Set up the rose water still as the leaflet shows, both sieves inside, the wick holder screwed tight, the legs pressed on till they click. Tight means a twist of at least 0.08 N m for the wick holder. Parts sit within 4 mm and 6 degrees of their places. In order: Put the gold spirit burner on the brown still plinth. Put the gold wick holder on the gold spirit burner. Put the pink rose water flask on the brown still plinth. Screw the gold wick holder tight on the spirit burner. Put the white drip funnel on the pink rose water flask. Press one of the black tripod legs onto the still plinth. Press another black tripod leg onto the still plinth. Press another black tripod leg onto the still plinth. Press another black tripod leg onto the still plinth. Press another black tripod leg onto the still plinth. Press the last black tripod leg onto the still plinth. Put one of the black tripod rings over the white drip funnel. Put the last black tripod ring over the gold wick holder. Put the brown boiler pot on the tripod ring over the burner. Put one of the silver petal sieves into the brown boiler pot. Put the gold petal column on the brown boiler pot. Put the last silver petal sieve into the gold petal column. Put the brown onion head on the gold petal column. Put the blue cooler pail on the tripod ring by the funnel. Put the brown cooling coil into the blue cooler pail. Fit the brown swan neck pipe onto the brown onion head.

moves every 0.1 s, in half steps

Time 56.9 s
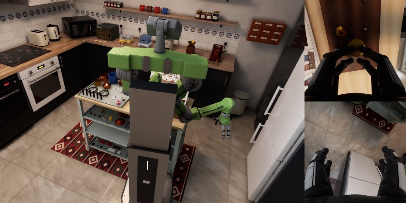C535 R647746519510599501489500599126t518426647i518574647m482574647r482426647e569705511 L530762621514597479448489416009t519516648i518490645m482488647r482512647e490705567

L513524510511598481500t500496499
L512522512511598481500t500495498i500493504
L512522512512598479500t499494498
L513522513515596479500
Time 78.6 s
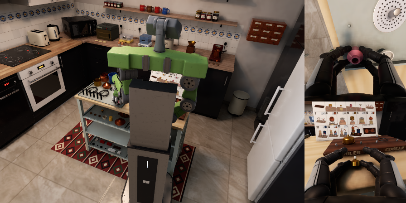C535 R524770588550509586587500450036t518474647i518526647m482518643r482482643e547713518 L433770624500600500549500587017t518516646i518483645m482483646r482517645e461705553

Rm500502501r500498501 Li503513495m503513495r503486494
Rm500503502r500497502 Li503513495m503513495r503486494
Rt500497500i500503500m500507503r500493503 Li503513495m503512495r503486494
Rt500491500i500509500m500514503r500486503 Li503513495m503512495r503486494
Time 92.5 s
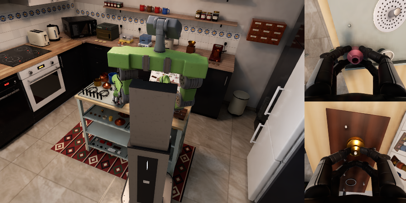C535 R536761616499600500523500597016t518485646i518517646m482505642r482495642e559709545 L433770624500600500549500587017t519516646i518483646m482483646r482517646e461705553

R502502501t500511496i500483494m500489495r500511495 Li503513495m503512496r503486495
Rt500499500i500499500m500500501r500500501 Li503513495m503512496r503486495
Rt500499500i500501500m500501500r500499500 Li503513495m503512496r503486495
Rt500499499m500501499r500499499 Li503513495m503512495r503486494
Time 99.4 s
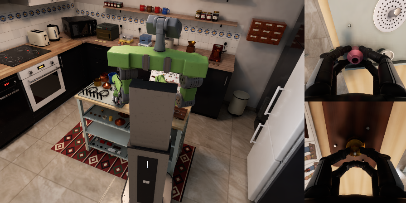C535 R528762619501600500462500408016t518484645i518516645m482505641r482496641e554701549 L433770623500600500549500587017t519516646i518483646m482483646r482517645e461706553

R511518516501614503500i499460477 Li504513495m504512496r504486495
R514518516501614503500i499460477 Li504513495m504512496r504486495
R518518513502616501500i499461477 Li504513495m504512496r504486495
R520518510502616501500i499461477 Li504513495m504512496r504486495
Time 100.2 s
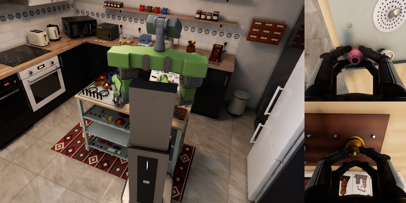C535 R534762622500600500409500542016t518483645i518516645m482505641r482496641e557704551 L433770623500600500549500587017t519516646i518483646m482483646r482517646e461706553

R520518491501614498500i498461478 Li504513495m504512496r504486494
R516518489498614499500i498461478 Li504513495m504512496r504486495
R514518485498616499500i498461478 Li504513495m504512496r504486495
R512518484498616499500i498461478 Li504513495m504512496r504486495
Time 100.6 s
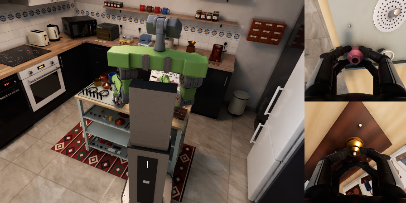C535 R536762619499600501467499594016t518483645i518516645m482505641r482496641e558706548 L433770624500600500549500587017t519516646i518483646m482483646r482517646e461706553

R507518485499600497500i498461478 Li504513495m504512496r504486495
R506518487499582497500i498461478 Li504513495m504512496r504486495
R505518491497552498500i498461478 Li504513495m504512496r504486495
R505518496497524498500t501530484i498461478 Li504513495m504512496r504486495
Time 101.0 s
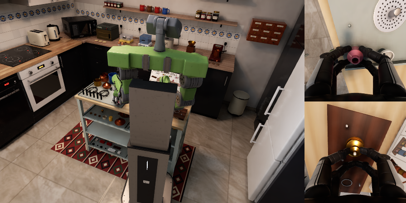C535 R536762617499600501515499599016t518483645i518516645m482505641r482496641e559708545 L433770623500600500549500587016t519516646i518483646m482483646r482517646e461706553

Ri498461478 Li504513495m504512496r504486494
Ri498461478 Li504513495m504512496r504486494
Ri498461478 Li504513495m504512496r504486494
R503510499i498461478 Li504513495m504512496r504486495
R503500499t500526486i498466482m500477486r500523485 Li504513495m504512496r504486495
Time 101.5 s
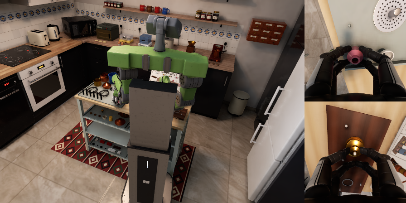C535 R537762617500600501516499599016t519484645i518516645m482505641r482496641e559708545 L433770624500600500549500587017t519516646i518483646m482483646r482517646e461706553

R504498500t500511496i499484494m500490495r500510495 Li504513495m504512496r504486495
R503500502t500499500i500499500m500500501r500500501 Li504513495m504512496r504486495
Rt500498500i500500499m500501500r500499500 Li504513495m504512496r504486495
Rt500498500i500501499m500501500r500499500 Li504513494m505512495r504486494
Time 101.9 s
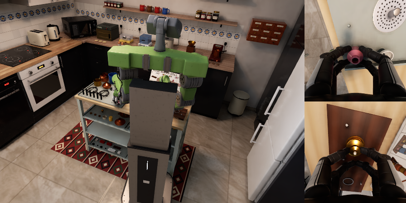C535 R537761617500600500516500599021t518481646i518518646m482507642r482494643e558708545 L433770624500600500549500587016t519516646i518483646m482483646r482517646e461706553

Rt500499499i500501499m500501499r500499499 Li504513494m505512495r504486494
Rt500497500i500503500m500503500r500497500 Li504513495m505512496r504486494
Ri500503500 Li504513495m504512496r504486494
Ri500502500m500504501r500496501 Li504513495m504512496r504486494
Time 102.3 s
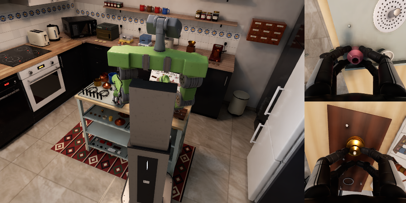C535 R537761617501600500516500599026t518479646i518520646m482509642r482491642e558708545 L433770624500600500549500587016t519516646i518483645m482483645r482517646e461706553

Rm500509503r500490503 Li504513495m505512496r504486494
R501504503500498500500i500501501m500510504r500489504 Li504513495m505512496r504486495
R501504505500476500500t500499501i500502501m500510503r500490503 Li504513495m505512496r504486495
R504504509500448500500m500507502r500493502 Li505513495m505512496r504486495
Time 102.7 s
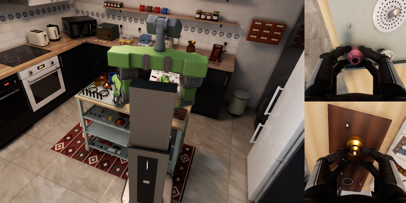C535 R537761617501600500511500599029t518478646i518522646m482519645r482481646e558708545 L433770624500600500549500587016t519516646i518483645m482483645r482517646e461706553

R503504514499416502500 Li505513495m505512496r504486494
R499504518499394502500 Li505513495m505512496r504486494
R495504520500382500500 Li505513495m505512496r504486494
R491504518500378500500r500499500 Li505513495m505512495r505486494
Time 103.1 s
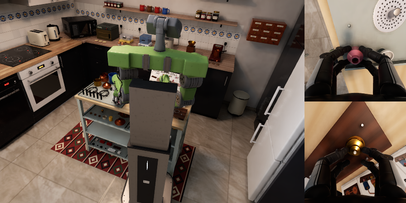C535 R536761620500600500444500583030t518477647i518523646m482523646r482477647e558706548 L433770624500600500549500587016t519516646i518483645m482483645r482517645e461706553

R489504514500378500500 Li505513495m505512495r505486494
R486504512500378500500 Li505513495m505512495r505486494
R482504506500378500500 Li505513495m505512496r505486494
R482502503500378500500 Li505513495m505512496r505486495
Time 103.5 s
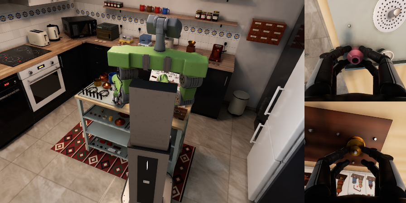C535 R533761622500600500401500511030t518477647i518523646m482523646r482477647e556703550 L433770624500600500549500587016t519516646i518483645m482483645r482517645e461706553

R482504499500378500500 Li505513495m505512496r505486495
R486504496500380500500 Li505513495m505512496r505486495
R488506493500380500500 Li505513495m505512496r505486494
R490504489500378500500 Li505513495m505512496r505486494
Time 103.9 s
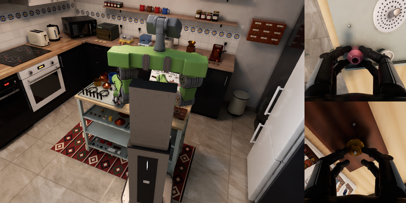C535 R529761621500600500427500431030t518477647i518523646m482523646r482477647e555702549 L433770624500600500549500587016t519516646i518483645m482483645r482517646e461706553

R492504486500378500500 Li505513495m505512496r505486494
R496504484500378500500 Li505513496m505512496r505486495
R500504484500378500500 Li505513496m505512496r505486495
R505504484498378499500 Li505513495m505512496r505486495
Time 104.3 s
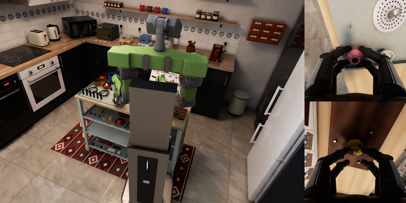C535 R528761617500600501506501400030t518477647i518523646m482523646r482477647e555702546 L433770624500600500549500587017t519516646i518483646m482483645r482517645e461706553

R508504484498378499500 Li505513495m505512496r505486495
R511504486500378500500 Li505513495m505512496r505486495
R513504489500380500500 Li505513495m505512496r505486495
R519504493500380500500 Li505513495m505512496r505486495
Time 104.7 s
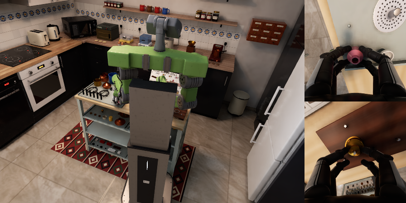C535 R530761614500600501580500440030t518477647i518523646m482523646r482477647e557701543 L433770624500600500549500587017t519516646i518483646m482483645r482517646e461706553

R521504496498378499500 Li505513495m505512496r505486495
R522504499498378499500 Li505513495m505512496r505486495
R520504505498378499500 Li505513495m505512496r505486495
R518504509500380500500 Li505513495m505512496r505486495
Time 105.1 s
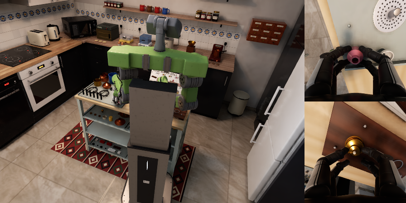C535 R534761613501600500597499523030t518477647i518523646m482523646r482477647e558699542 L433770624500600500549500587017t519516646i518483646m482483645r482517646e461706553

R515504509499394502500 Li505513495m505512496r505486495
R514504508500414500500t500502500i500499500m500499500r500502500 Li505513495m505512496r505486495
R509502508500448500500t500508500i500493500m500494500r500507500 Li505513495m505512496r505486495
R504504505500478500500t500509500i500492500m500492500r500508500 Li505513494m505512495r505486494
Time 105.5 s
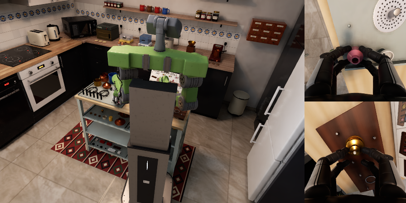C535 R536761614500600500567500574026t518479647i518522646m482522646r482478647e559697542 L433770624500600500549500587017t519516646i518483646m482483646r482517646e461706553

Rt500507497i500490497m500490497r500510497 Li505513495m505512496r505486494
Rt500516492i500476489m500478490r500522489 Li505513495m505512496r505486494
Rt500526485i500462478m500467480r500534479 Li505513495m505512496r505486494
Rt500529484i500460476m500469480r500531480 Li505513495m505512496r505486495
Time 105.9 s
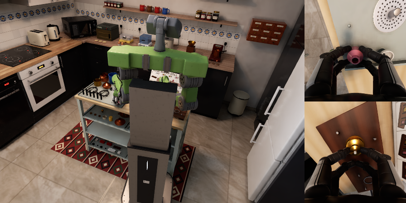C535 R536761614500600500565500576018t518483646i518518646m482506641r482495640e559697542 L433770624500600500549500587016t519516646i518483646m482483645r482517645e461706553

R501508503t500526487i500464480m500478488r500522488 Li505513495m505512496r505486495
R501514503t500518492i500474488m500487494r500513494 Li505513495m505512496r505486495
R501516503t500520492i500471487m500484493r500516493 Li505513495m505512496r505486494
Rt500523490i500468483m500480489r500520489 Li505513495m505512496r505486494
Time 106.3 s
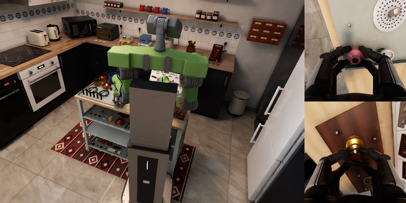C535 R536762614500600501565499576016t518484645i518516645m482506641r482495641e559697542 L433769623500600500550500587016t519516646i518483646m482483645r482517646e461706553

Rt501526487i500464480m500476486r500523486 Li505513495m505512496r505486494
Rt501529484i500461476m500473482r500527482 Li505513495m505512496r505486495
R498514503497502501500i500461477 Li505513495m505512496r505486495
R497514501497522501500 Li505513495m505512496r505486495
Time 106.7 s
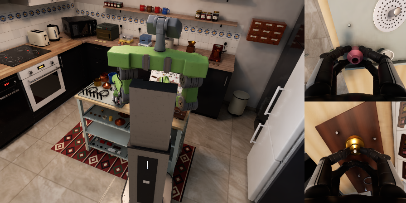C535 R536762614500600501566499575016t518484645i518516645m482505641r482495641e559697542 L433770623500600500550500587016t519516646i518483646m482483645r482517646e461706554

R492516498498548499500t500528485 Li505513495m505512496r505486494
R489516495498578499500 Li505513495m505512496r505486494
R484516495497600501500 Li505513495m505512496r505486494
R480518497497612501500 Li505513495m505512496r505486495
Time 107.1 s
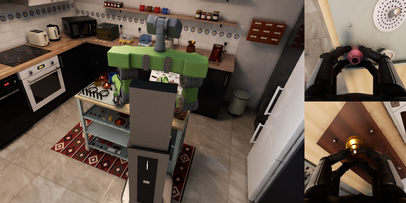C535 R534762613500600502593499536016t517484645i518516645m482505641r482495641e558699541 L433769623500600500549500587016t519516646i518483646m482483645r482517645e461706554

R480516502497616501500 Li505513495m505512496r505486495
R480516506496614502500 Li505513495m505512496r505486495
R481516512496614502500 Li505513495m505512496r505486494
R483516513496614502500 Li505513495m505512496r505486494
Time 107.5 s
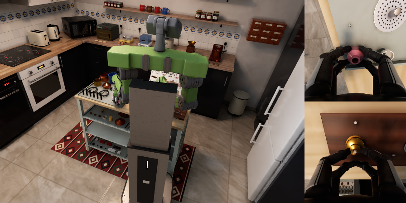C535 R530762613501600502590500457016t517485645i518516645m482505641r482495641e557701542 L433769623500600500549500587016t519516646i518483646m482483645r482517646e460706554

R485516517498614503500 Li505513495m505512496r505486494
R489516519498614503500 Li505513495m505512496r505486494
R492516521498614503500 Li505513495m505512496r505486495
R497516524498614503500 Li505513495m505512496r505486495
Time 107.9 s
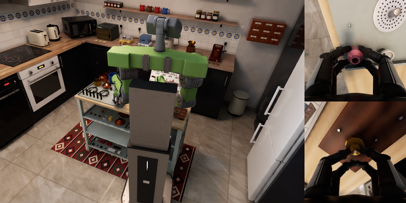C535 R527762616501600501532500405015t517485645i518516645m482505641r482495641e555702546 L433770623500600500549500587016t519516646i518483646m482483645r482517645e461706554

R502516524501616503500 Li505513495m505512496r505486495
R504516524501616503500 Li505513495m505512496r505486494
R510516522501614503500 Li505513495m505512496r505486494
R514516520501614503500 Li505513495m505512496r505486494
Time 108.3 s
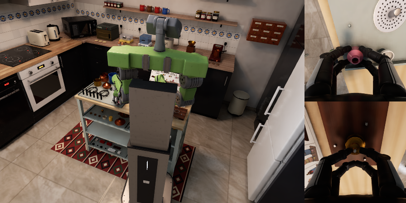C535 R527762621501600500453500412014t517485645i518515644m482505641r482495641e554702551 L433770624500600500549500587016t519516646i518483646m482483645r482517645e461706553

R518516516502614501500 Li505513495m505512495r505486494
R521516512502616501500 Li505513495m505512496r505486495
R524516507502616501500 Li505513495m505512496r505486495
R524516503502616501500 Li505513495m505512496r505486495
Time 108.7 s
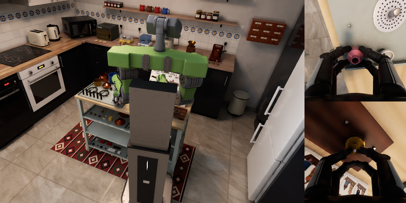C535 R530762623501600500404500473014t517485645i518515644m482505641r482495641e555702552 L433770624500600500549500587016t519516646i518483646m482483645r482517646e461706553

R523518500502614501500 Li505513495m505512496r505486494
R522518495500616500500 Li505513495m505512496r505486494
R521518489500616500500i500464479 Li505513495m505512496r505486494
R518518483499616502500 Li505513495m505512495r505486494
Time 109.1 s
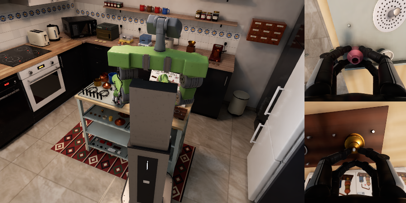C535 R535762624501600501414500551011t517485645i518512644m482505641r482495641e557704551 L433770624500600500549500587016t519516646i518483646m482483645r482517645e461706553

R512518479499616502500 Li505513495m505512496r505486495
R507518476499616502500 Li505513495m505512496r505486495
R501518475500614500500 Li505513495m505512496r505486495
R496518479500602500500 Li505513495m505512496r505486494
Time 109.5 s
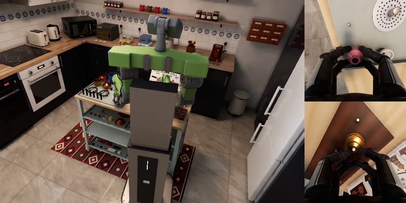C535 R539762620500600500476500597010t516486644i518512644m482505641r482495641e558707548 L433769624500600500550500587016t519516646i518483646m482483645r482517646e461706553

R492518483499584502500 Li505513495m505512496r505486494
R492518490499552502500 Li505513495m505512496r505486494
R492518498500522500500 Li505513495m505512495r505486494
Li505513495m505512496r505486495
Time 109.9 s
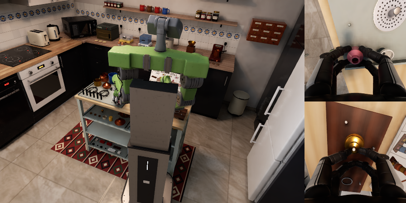C535 R538762617500600501515499599011t516486644i518512644m482505641r482495641e559709545 L433769623500600500550500587016t519516646i518483646m482483645r482517645e461706554

Li505513495m505512496r505486495
R492518502498502499500 Li505513495m505512496r505486495
R492512502 Li505513495m505512496r505486494
R492504502t503524488i500469482m500477485r500523485 Li505513495m505512496r505486494
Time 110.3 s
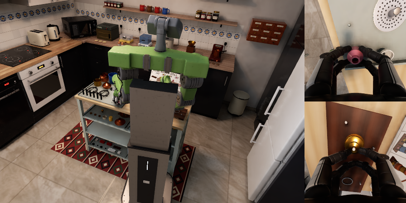C535 R538762617500600500516500599011t516486644i518512644m482505641r482495641e559709546 L433769623500600500549500587016t519516646i518483646m482483645r482517646e460706554

R492504502t501510496i500486494m500490495r500510495 Li505513495m505512496r505486494
Rt499500500i500500501m500500501r500500501 Li505513495m505512495r505486494
Rt499499500i500501500m500501500r500499500 Li505513495m505512496r505486495
R497508501t500499500i500501500m500501500r500499500 Li505513495m505512496r505486495
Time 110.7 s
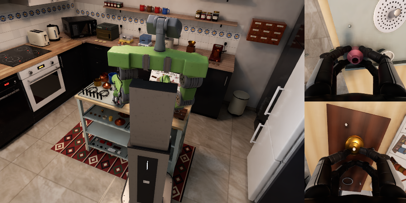C535 R537761617500600500516500599015t515484645i518515645m482507643r482493643e559709546 L432770624500600500549500587016t519516646i518483646m482483645r482517645e460706553

Rt500498499i500501499m500501499r500499499 Li505513495m505512496r505486495
Rt501496500i500503500m500504500r500495500 Li505513495m505512496r505486494
Rt501493501i500506501m500511502r500489502 Li505513495m505512496r505486494
Rt503492502i500508503m500512504r500487504 Li505513495m505512496r505486494
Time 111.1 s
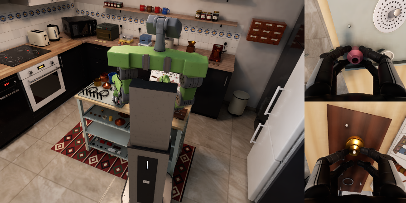C535 R537761617500600500516500599025t516478645i518519645m482513643r482487643e558709545 L432770624500600500549500587016t519516646i518483646m482483645r482517645e460706553

Ri500508502m500511503r500489503 Li505513495m505512495r505486494
R503504502500498500500t502499500i500504501m500507502r500493502 Li505513495m505512496r505486495
R501504505500478500500t501502500i500501500m500504501r500496501 Li505513495m505512496r505486495
R498504508500448500500i500499500m500503501 Li505513495m505512496r505486495
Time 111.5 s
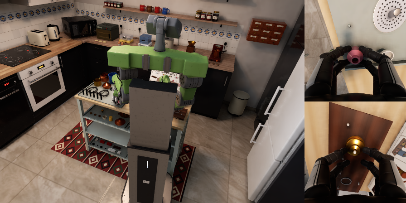C535 R537761617500600500506500600033t519476646i518525646m482522646r482478646e558709545 L433770624500600500549500587016t519516646i518483646m482483645r482517646e461706553

R496504514500416500500r500498501 Li505513495m505512496r505486494
R494504517500394500500 Li505513495m505512496r505486494
R493504519500382500500 Li505513495m505512495r505486494
R491504518500378500500 Li505513495m505512495r505486494
